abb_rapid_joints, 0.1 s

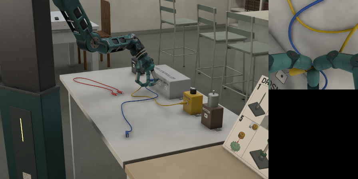R joints 16 21 67 -44 -78 -89, 497 -205 898, 12 -9 -99, 15 99 -7, 5, tips 0 -12 136, 8 5 136, -10 6 136. Torso joints 836. Base. Camera -1144 -1069 1538, 82 47 -34, 50 -87 0
MoveAbsJ [15.9,21.1,67.0,-44.0,-77.8,-88.9], vmax, fine, tool0;
g_MoveTo 5.1;
Set_thumb [0.0,-11.6,136.1];
Set_index [8.4,4.8,136.0];
Set_middle [-9.8,5.6,136.4];
Set_torso [835.6];
Set_base [0.0,0.0,0.0];

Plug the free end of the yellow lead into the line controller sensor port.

MoveAbsJ [15.5,20.7,66.8,-45.2,-76.4,-87.0], vmax, fine, tool0;
g_MoveTo 1.0;
Set_thumb [0.0,-10.4,135.2];
Set_index [7.1,3.7,134.9];
Set_middle [-6.9,4.1,134.2];
